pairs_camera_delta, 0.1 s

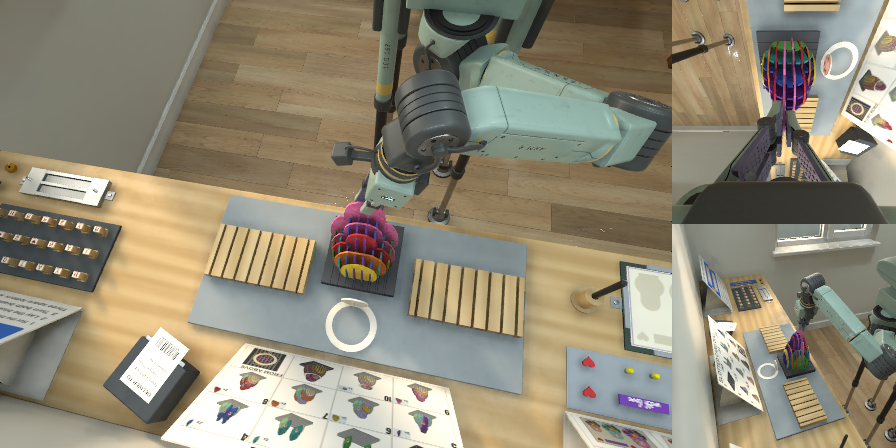R 54 -33 637, -19 32 93, -21 91 -36, 2. Camera 1650, -6 -38 -92

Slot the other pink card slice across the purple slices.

position x=+0 y=+2 z=+6 rotation rx=+0.1 ry=-0.1 rz=+0.0 grip=-2
